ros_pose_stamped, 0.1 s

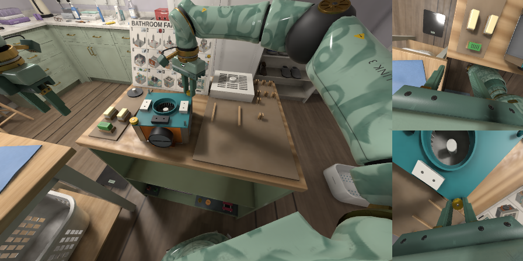R 615 -126 971, 0 0 -100, 85 52 0, 24. L 578 282 1014, 0 0 -100, -47 -88 0, 60. Base. Head -17 50. Camera 187 -22 1261, 61 -19 -77, -29 -96 0
right_pose: {position: {x: 0.6147, y: -0.1258, z: 0.9709}, orientation: {x: -0.490, y: -0.872, z: 0.002, w: 0.000}}
right_gripper: {position: 0.0242}
left_pose: {position: {x: 0.5779, y: 0.2821, z: 1.0143}, orientation: {x: 0.970, y: -0.241, z: 0.001, w: 0.002}}
left_gripper: {position: 0.0604}
base: {forward: 0.0000, left: 0.0000, turn_left: 0.000}
head: {pan: -0.296, tilt: 0.874}

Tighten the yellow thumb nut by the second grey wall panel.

right_pose: {position: {x: 0.6154, y: -0.1258, z: 0.9712}, orientation: {x: -0.491, y: -0.871, z: 0.002, w: 0.000}}
right_gripper: {position: 0.0003}
left_pose: {position: {x: 0.5780, y: 0.2821, z: 1.0142}, orientation: {x: 0.970, y: -0.241, z: 0.001, w: 0.002}}
base: {forward: -0.0001, left: 0.0000, turn_left: 0.000}
